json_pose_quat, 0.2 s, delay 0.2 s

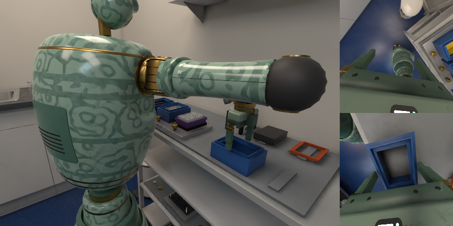R 257 -437 91, 0 0 -100, 93 -37 0, 109. L 380 345 219, 0 0 -100, 29 -96 0, 110. Base. Camera -368 -533 400, 80 50 -33, 53 -85 1
{"right": {"position": [0.257, -0.437, 0.091], "rotation": [0.000, -0.827, -0.562, 0.001], "gripper": 0.109}, "left": {"position": [0.380, 0.345, 0.219], "rotation": [0.001, -0.989, -0.145, -0.002], "gripper": 0.110}, "base": [0.000, 0.000, 0.000]}

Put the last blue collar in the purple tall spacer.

{"right": {"position": [0.257, -0.437, 0.085], "rotation": [0.000, -0.828, -0.561, 0.000]}}
